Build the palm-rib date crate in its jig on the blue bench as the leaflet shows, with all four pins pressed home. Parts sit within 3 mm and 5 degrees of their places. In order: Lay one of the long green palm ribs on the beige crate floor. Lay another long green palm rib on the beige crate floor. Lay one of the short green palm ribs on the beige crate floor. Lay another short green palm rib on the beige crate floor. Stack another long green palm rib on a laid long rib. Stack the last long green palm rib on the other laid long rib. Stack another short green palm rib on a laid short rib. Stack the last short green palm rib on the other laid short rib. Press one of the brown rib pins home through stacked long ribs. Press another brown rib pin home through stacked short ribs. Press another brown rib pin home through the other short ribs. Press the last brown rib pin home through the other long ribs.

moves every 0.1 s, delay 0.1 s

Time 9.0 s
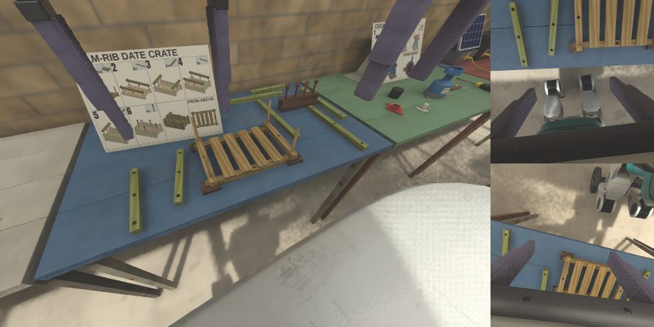C548 R557533315500600500412500452128e616500284 L477540304500600500588500548128e423505262

hold
L496502497500499500500
L489504492500498500500e485495490
L479506487500497500500e475490481
L471508483500495500500e469489475
L469511482500494500500e468489471
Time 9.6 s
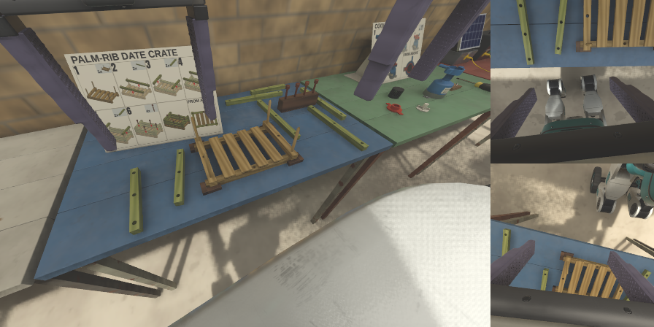C548 R557532315500600500412500452128e616500284 L468542298500600500585500552128e413502255

L469512481500495500500e470489469
L468511481499495500500e471495470
L467511481499494500500e472503473
L467512481499494500500e472509475
L466512481500494500500e473511475
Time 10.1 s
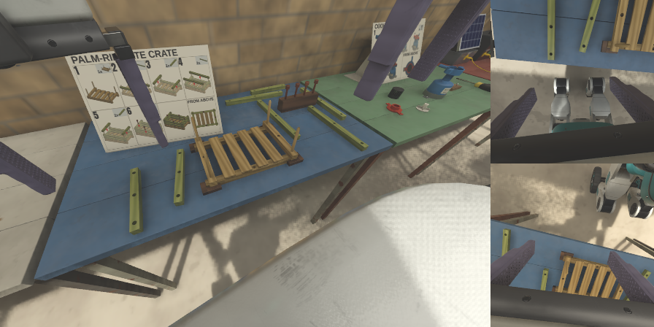C548 R557532315500600500412500452128e616500284 L450549288500600500579500561128e397501239

L466512481500495500500e474512473
L466512480499495500500e477512472
L466511480499494500500
L466511481499494501500
L466512481499495501500
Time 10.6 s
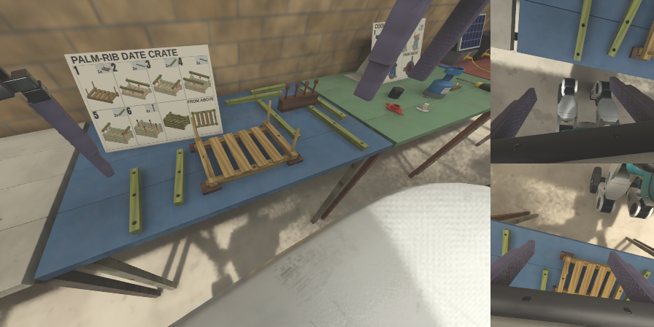C548 R557533315500600500412500452128e616500284 L433555278501600500573499569128e386507226

L467512481500495500500
L471510484500495500500
L478508487499496501500
L487505492499498501500
L495502497
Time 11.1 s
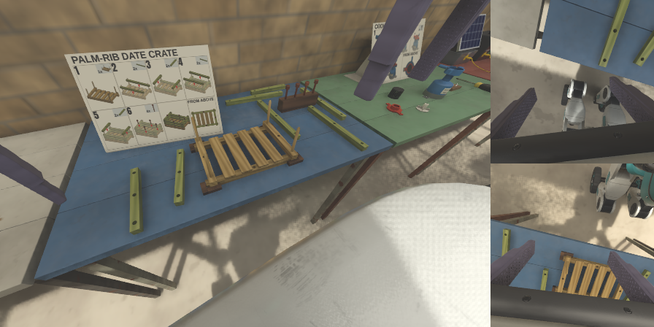C548 R557533315500600500412500452128e616500284 L418561269500600500567500575128e377516210

hold
hold
B502500500
B511500500
B525500500
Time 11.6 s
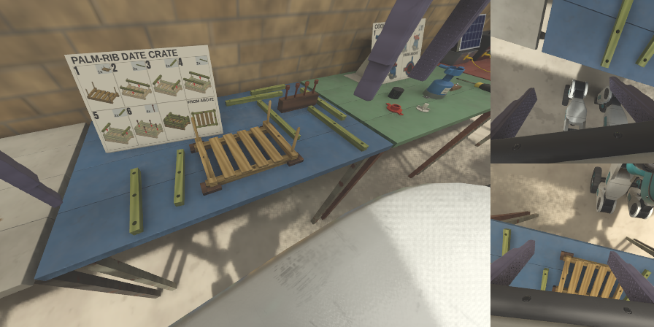C548 R557532315500600500412500452128e616500284 L418561269500600500567500575128e377516210

B537500500
B539500500
B530500500
B514500500
L501499498
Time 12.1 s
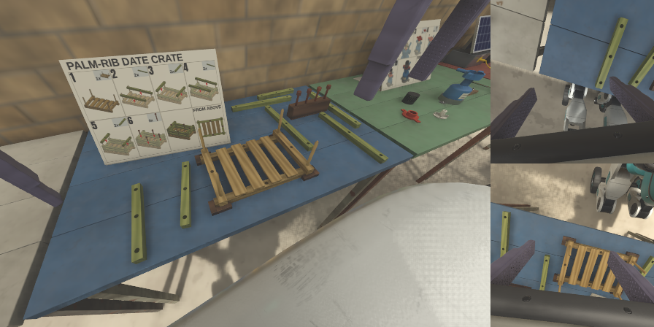C548 R557533315500600500412500452128e616500284 L418561269500600499567500575128e378516210

hold
hold
hold
hold
hold
R500499500 L500499500
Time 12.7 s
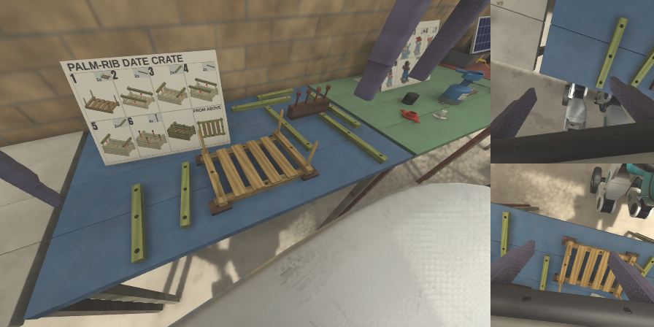C548 R557533315500600500412500452128e616500284 L418561269500600500567500574128e377516210

R500494500e500494500 L500494500e500494500
R500486500e500486500 L500486500e500486500
R500480500e500480500 L500480500e500480500
R500476500e499477499 L500476500e501478501
R500476500e499477499 L500476500e501478501
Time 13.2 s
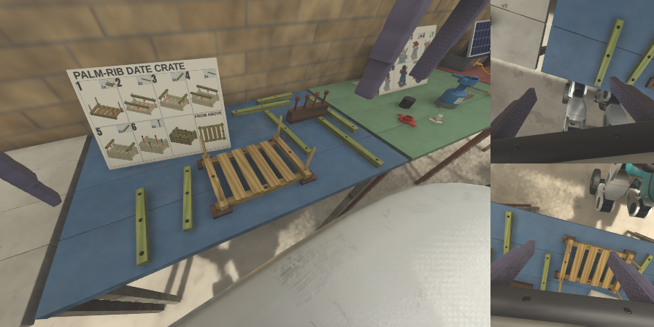C548 R557531315500600500412500452128e615500284 L418560269500600500567500575128e378515210

R500478500e499479500 L500478500e500479500
R500480500e500480500 L500480500e500480500
R500481500e500480500 L500481500e500481500
R500480500e500480500 L500480500e500480500
R500480500e500480500 L500480500e500480500
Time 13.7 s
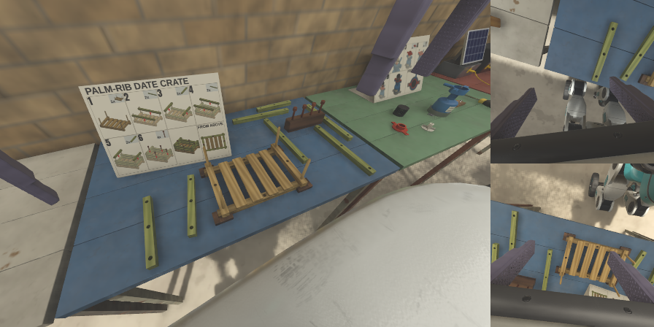C548 R557531315500600500412500452128e615499284 L418559269500600500567500574128e378515210

R500480500e500480500 L500480500e500480500
R500481500e500481501 L500481500e500480500
R500483500e501482501 L500483500e499481499
R500489500e502486501 L500489500e499485499
hold
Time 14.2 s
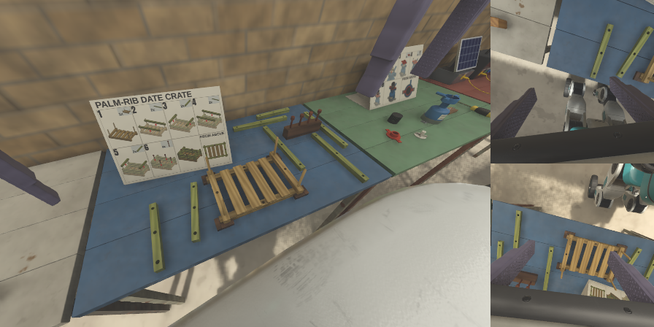C548 R557532315500600500412500452128e616500284 L418561269500600500567500575128e377516210

hold
hold
hold
L500499500
hold
R501500501500502500500
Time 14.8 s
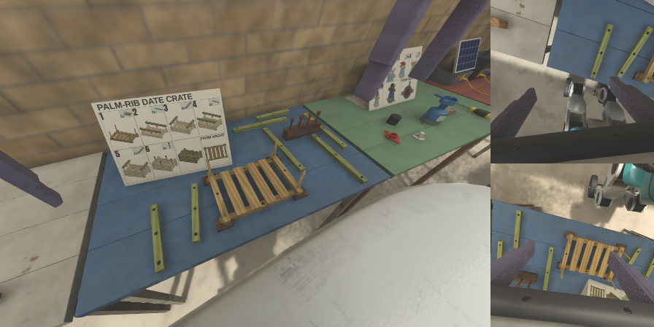C548 R557532315500600500412500452128e616500284 L418561269500600500567500575128e377516210

R502501503500505501500
R504502506500509503500
R506503509500513504500
R509504512500518504500
R510506515499522505500
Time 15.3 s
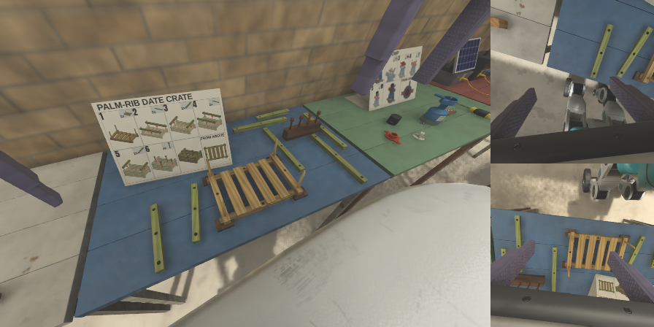C548 R560534319495600500405496468128e618503284 L418561269500600500567500574128e377516210

R512509517498526506500e509516500
R513511520497529507500e510519500
R513514522496531507500e509522502
R513518523494534507500e508525504
R512521524493536507500e507527506
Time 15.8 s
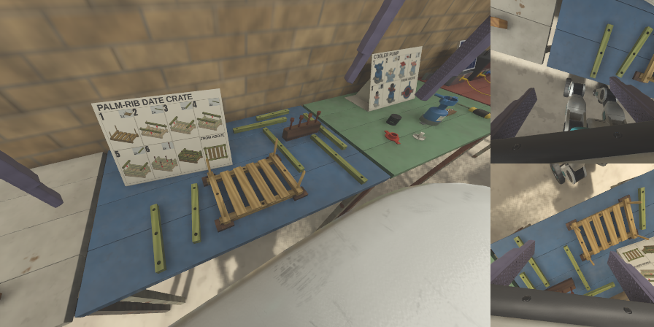C548 R567541330481598500406482530128e623516286 L418561269500600500567500575128e377516210

R511524525491537506500
R508528526489538505500e502529512
R504532527488538505500e500531514
R500534526487538503500e497530516
R496535525486537501500e494526518
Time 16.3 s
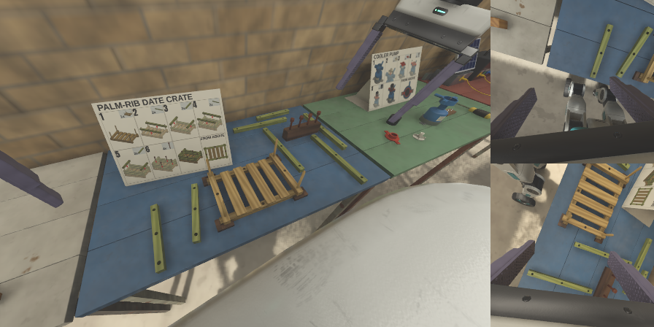C548 R570557345469595497453488587128e624533293 L418561269500600500567500574128e377516210

R491535525486536499500e490526520
R487535525486535498500e487523522 Le500500500
R484534524487533496500e486518523 L500500500
R481530523489532494500e483514523
R479529520490531493500e481511523
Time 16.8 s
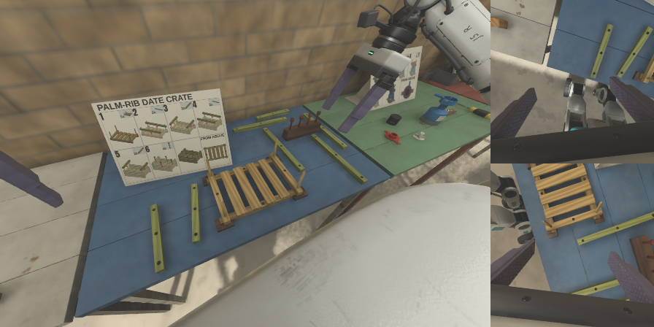C548 R564575357470595492511512599128e618543303 L418561269500600500567500575128e377516210

R479526519491529492500e480508522
R479522519493527491500e478505522
R480518518496525490500e479503519
R481515517498524490500e480500517
R484512516499522491500e482495515
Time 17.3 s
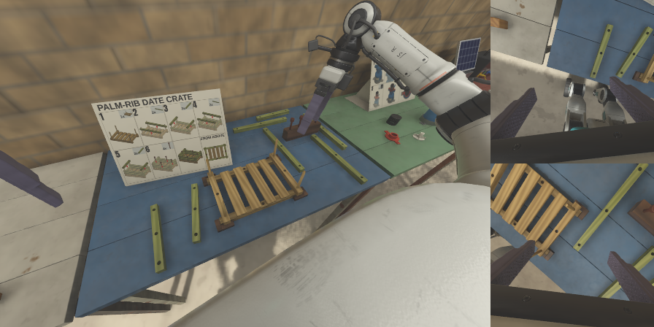C548 R551588369484598492565517574128e604548317 L418561269500600500567500574128e377516210

R486508514501519491500e482495514
R488505513502517492500e485494511
R490504512503515493500e487494509
R492502511503513494500e489495507
R494501508502510495500
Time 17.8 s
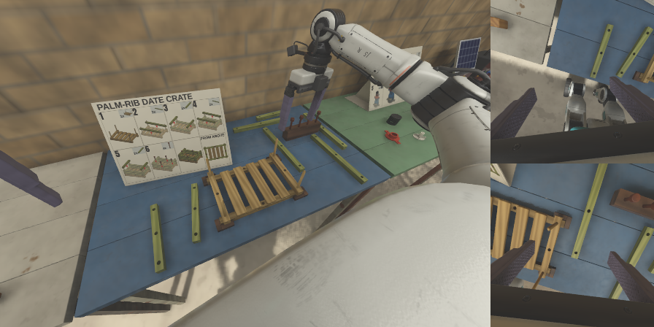C548 R545591375496600497586505551128e597545322 L418561269500600500567500575128e377516210

R496500506502507497500
R498500504502504498500
R499500501
hold
hold
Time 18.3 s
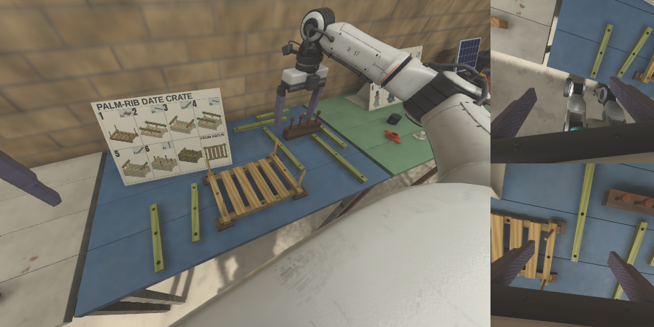C548 R544591377500600500590500543128e593543324 L418560269500600500567500574128e378516210

R500501501500500500460
R500505506500500500460
R499511512500500500460
R499519519
R498525524500500500460
R498529523500500500460
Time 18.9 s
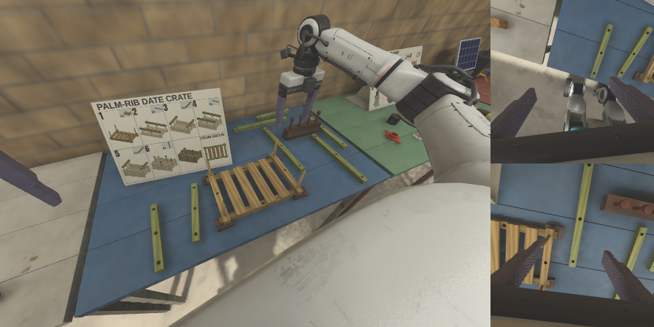C548 R543597384500600499590500543085e588545327 L418560269500600500567500574128e377516210

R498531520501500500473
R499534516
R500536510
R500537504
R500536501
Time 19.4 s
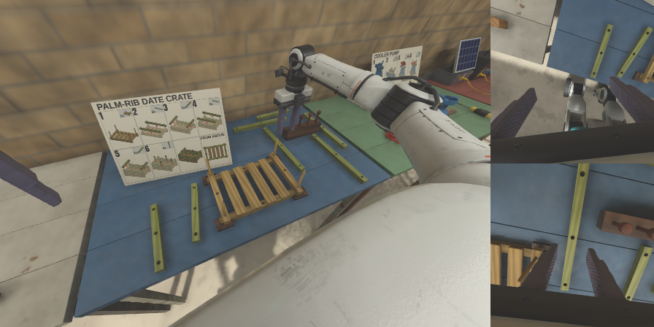C548 R543615392500600499590500543051e582552329 L418560269500600500567500574128e377516210

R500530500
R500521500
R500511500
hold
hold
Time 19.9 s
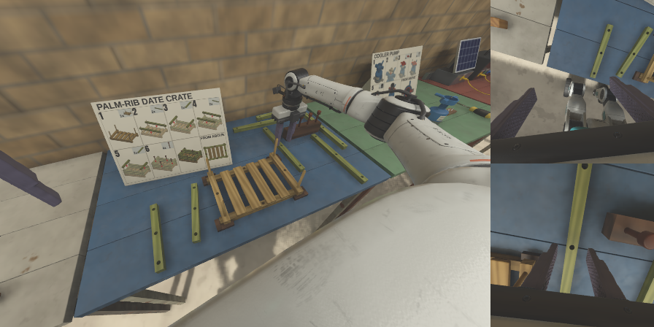C548 R543627392500600500590500543051e581556328 L418560269500600500567500575128e377516210

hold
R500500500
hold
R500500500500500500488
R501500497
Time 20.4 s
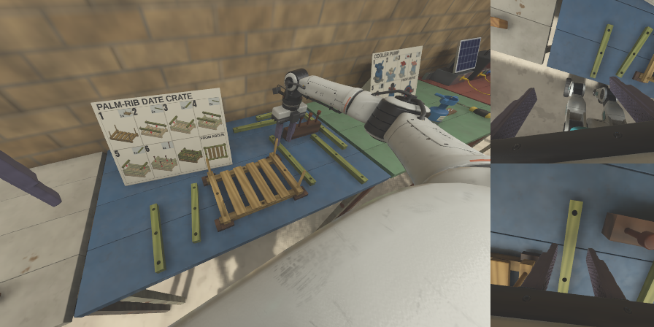C548 R543627392500600500590500543051e581556328 L418560269500600500567500575128e377516210

R502500492
R504501485500501501500
R507501479
R509502476
R509504475
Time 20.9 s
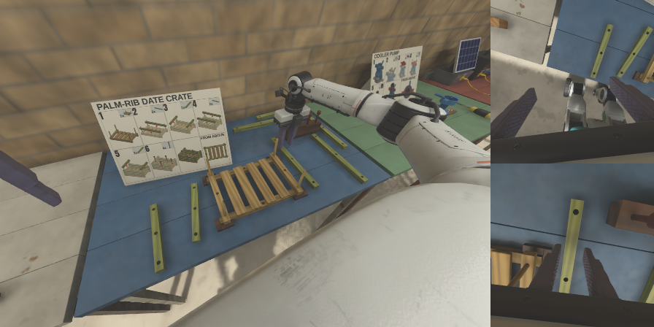C548 R545628386500600501591500542039e589556325 L418560269500600499567500574128e377516210

R509510480499500500500
R507516486
R504518491
R503515495
R502509498
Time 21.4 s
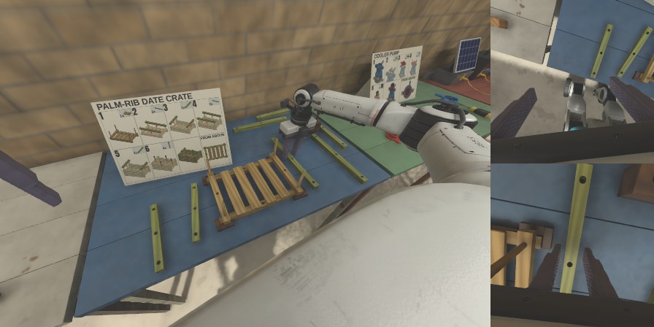C548 R549634377500600500591500542039e597557320 L418560269500600499567500575128e377516210

hold
hold
hold
R501500495
R503500491500499499500
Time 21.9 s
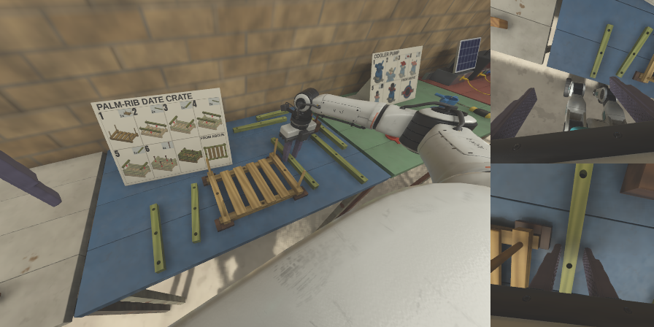C548 R549636376500600500591500542039e598557320 L418560269500600500567500575128e377516210

R504500489
R503500490
R501500494
hold
hold
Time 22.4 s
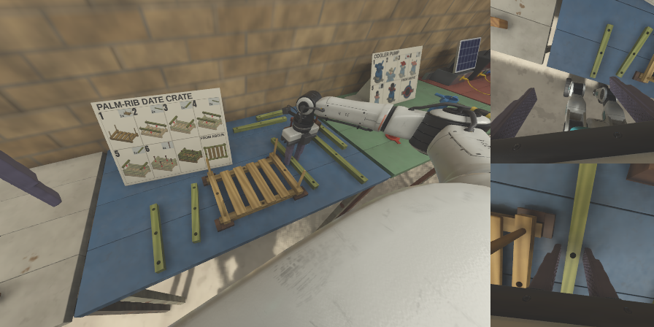C548 R550636371501600500590500543039e601556317 L418560269500600500567500575128e377516210

hold
R500500500500500500461
hold
hold
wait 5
R500492500
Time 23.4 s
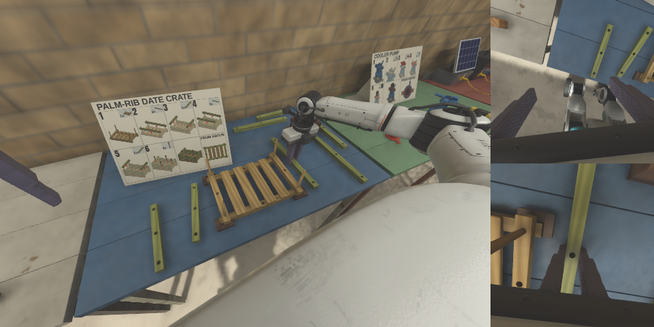C548 R550636371501600500590500543022e601556317 L418560269500600500567500575128e377516210

R500481500e503491499
R500468500e504488499
R500460499e504488499
R500457500e503487500
R500457500
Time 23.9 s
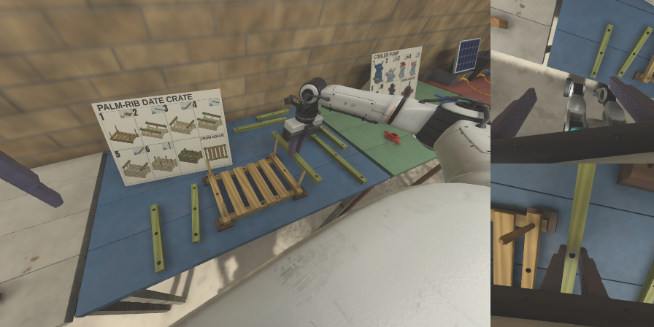C548 R550622371500600500590500543022e603551317 L418561269500600499567500574128e377516210

R500457501
R499458501500499500500
R495466498500493500500
R490475495499486500500
R486484494499483500500
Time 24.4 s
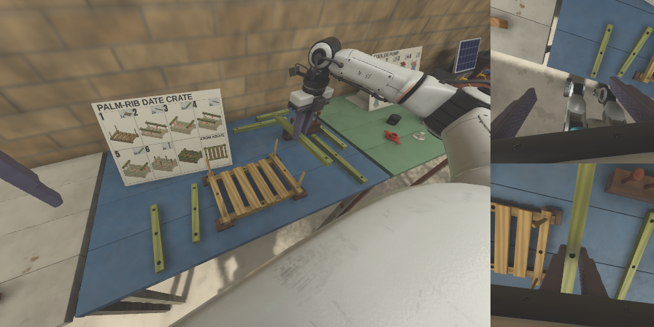C548 R549601371500600500587500550022e601546319 L418561269500600500567500575128e377516210

R484491494500483500500
R484497493500483500500
R485499493500483500500
R485500493500483500500
R484500493500483501500
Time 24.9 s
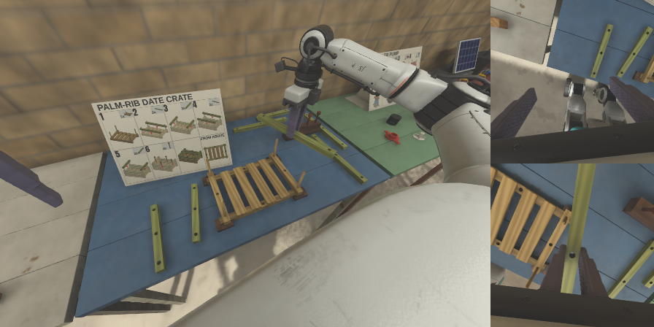C548 R541597367501600500566500575022e598546322 L418561269500600499567500575128e377516210

R483499494500483501500
R483499494500484500500
R482499494500484500500
R482500493500483500500
R482500493500483500500
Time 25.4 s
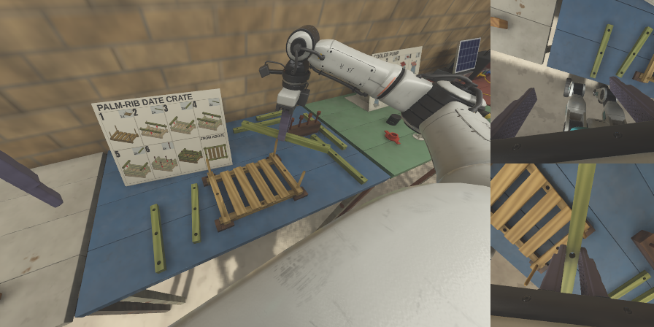C548 R532597364500600500541500591022e594547324 L418561269500600499567500575128e377516210

R481500493500483500500
R479500493500483500500
R478500494500483500500
R477501495500483500500
R476502496500483500500
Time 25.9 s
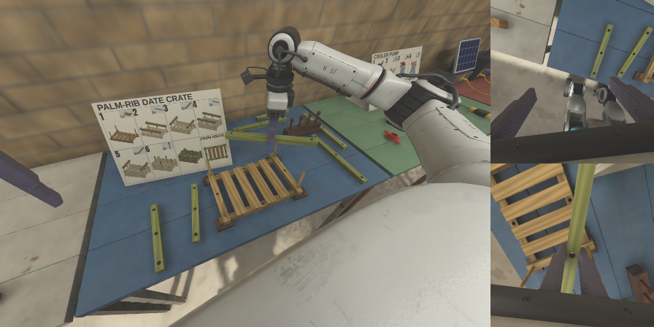C548 R521597360500600500509500600022e586548327 L418561269500600500567500575128e377516210

R475502497500483501500
R474502497500483501500
R473503497500484500500
R474502498500484500500
R478502499501487500500
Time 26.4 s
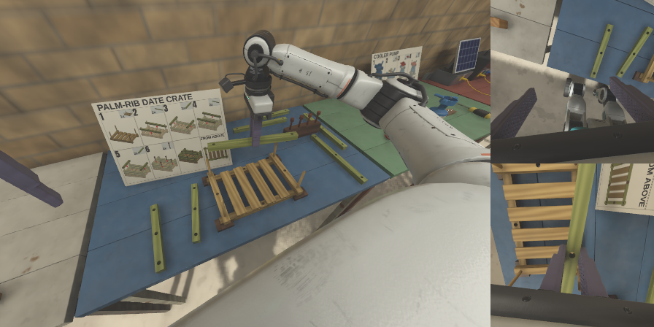C548 R505598358500600500473500596022e572548332 L418561269500600500567500575128e377516210

R484502499501491500500
R491501499500495501500
R497500500
hold
hold
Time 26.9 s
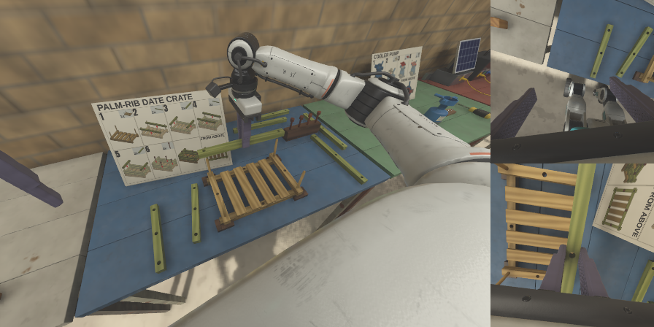C548 R500599358499600500462499592022e569549332 L418561269500600500567500574128e377516210

R500502500500500499500
R501505500
R501507501
R501508502
R501507502
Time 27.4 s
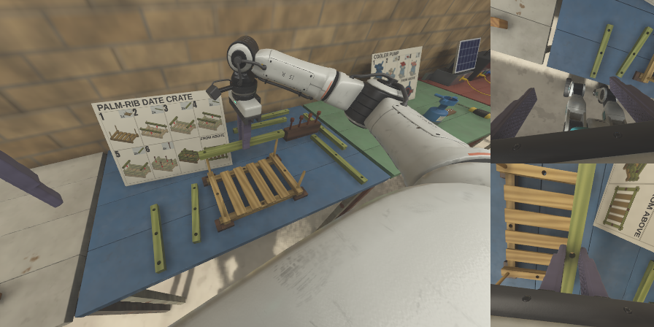C548 R500601358500600500462500592022e569550332 L418561269500600500567500575128e377516210

R501505501
R500503501
R500501500500499500500
hold
hold
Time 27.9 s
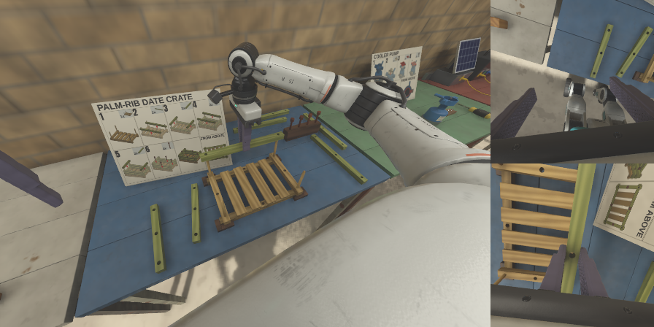C548 R500604358500600500461500592022e569550332 L418561269500600500567500575128e377516210

hold
R499501500
R499503500500501500500
R499505500
R500506500
R500506500
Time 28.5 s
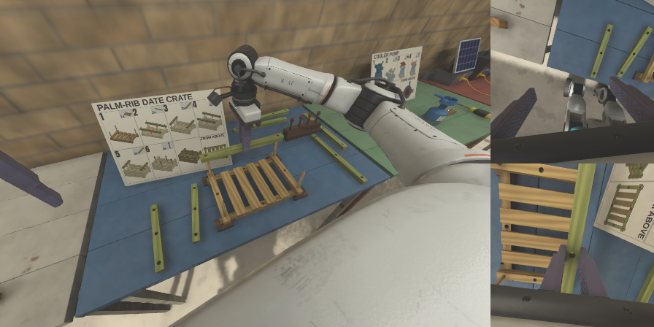C548 R500605358500600500462500592022e569551332 L418561269500600500567500575128e377516210

R500505500
R500505500
R500506500
R500506500
R500505500
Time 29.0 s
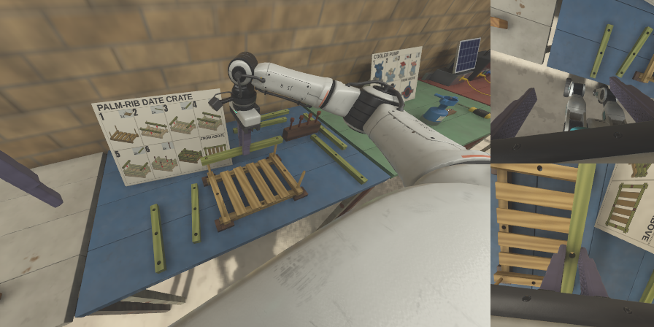C548 R500609358500600500462500592022e569553332 L418561269500600500567500575128e377516210

R500505500
R500506500
R500506500
R500505500
R500505500
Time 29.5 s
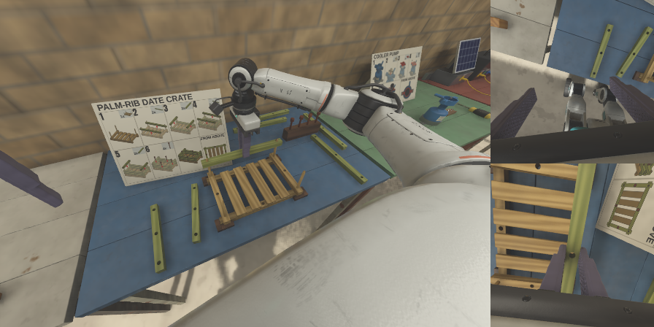C548 R500612358500600500462500592022e569554332 L418561269500600500567500575128e377516210

R500506500
R500506500
R500505500
R500505500
R500506500
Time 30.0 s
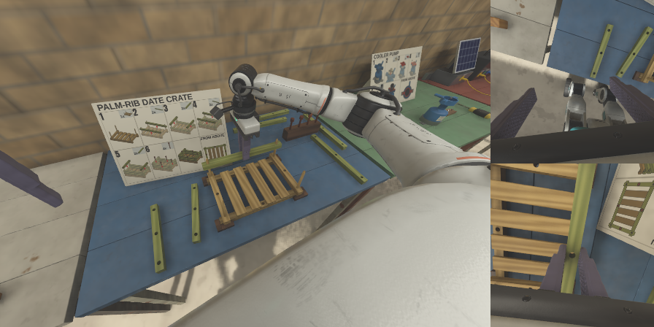C548 R500615358500600500462500592022e569555331 L418561269500600500567500575128e377516210

R500506500
R500505500
R500505500
R500505500
R500506500
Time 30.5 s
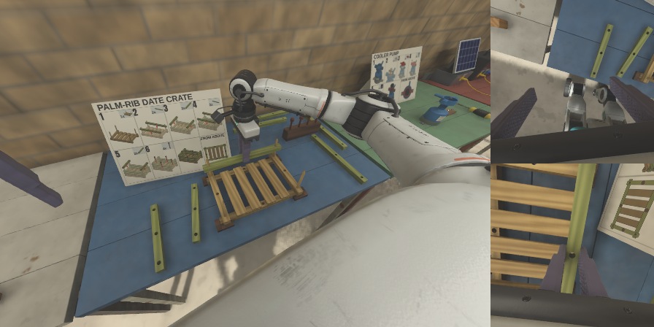C548 R500618358500600500462500592022e569556331 L418561269500600500567500575128e377516210

R500506499
R500505499
R500505500
R500505500
R500505500
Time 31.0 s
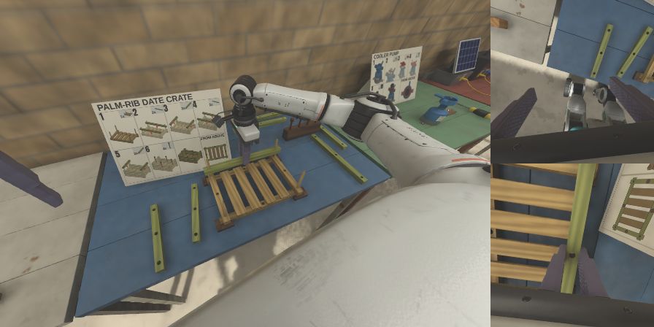C548 R500621358500600500462500592022e570558331 L418561269500600500567500575128e377516210

R500505500
R500505500
R500505500
R500505500
R500506500
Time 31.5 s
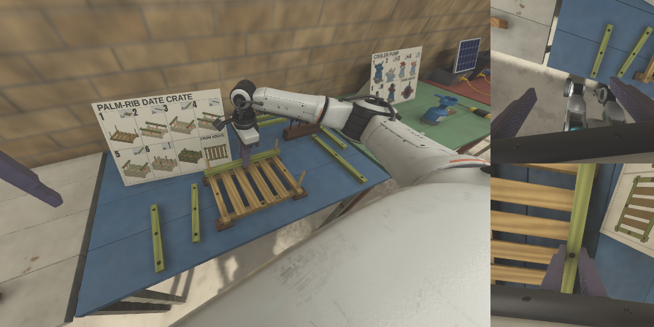C548 R500624358500600500462500592022e569559331 L418561269500600500567500575128e377516210

R500506500
R500505500
R500505500
R500505500
hold
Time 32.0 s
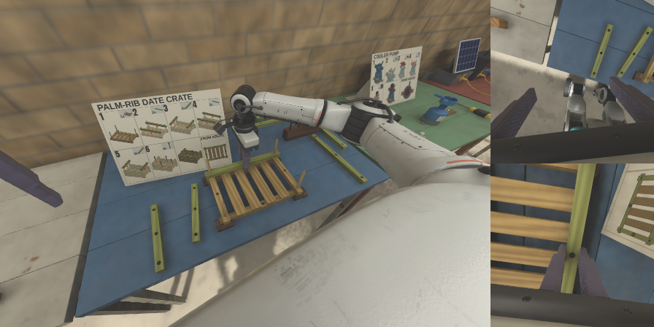C548 R500627358500600500462500592022e569560330 L418561269500600500567500575128e377516210

hold
R500500500
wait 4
R500500500500500500521
hold
hold
hold
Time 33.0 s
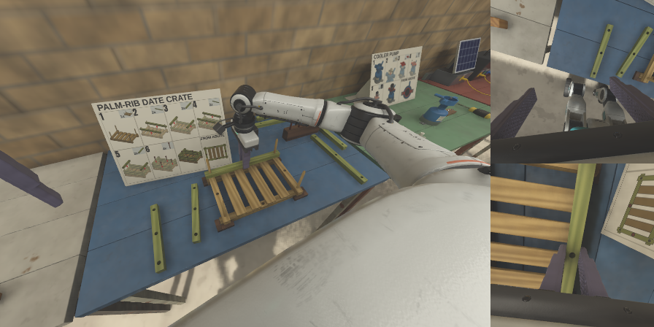C548 R500627358500600500462500592022e569560330 L418561269500600500567500575128e377516210

hold
hold
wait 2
R500492500
R500482500
R500470500
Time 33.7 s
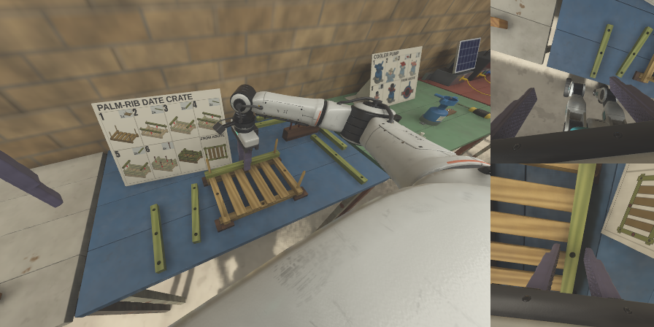C548 R500626358500600500462500592043e569559330 L418561269500600500567500575128e377516210

R502461499
R508459499499503500500
R515463500499507500500
R525470501500511500500
R533478501500514500500
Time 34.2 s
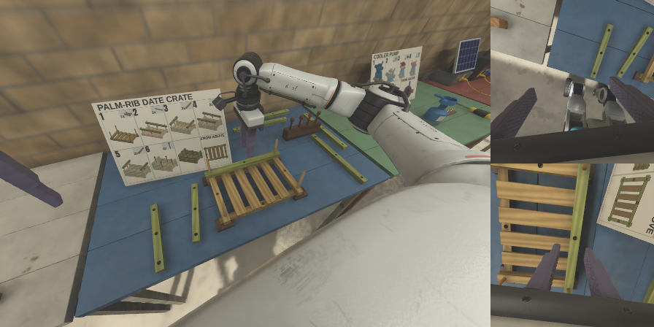C548 R503606358500600500466500594043e572552331 L418561269500600500567500575128e377516210

R537487502500516500500
R539495503499517500500
R539500504499518499500
R537500506500518499500
R536500506500517500500
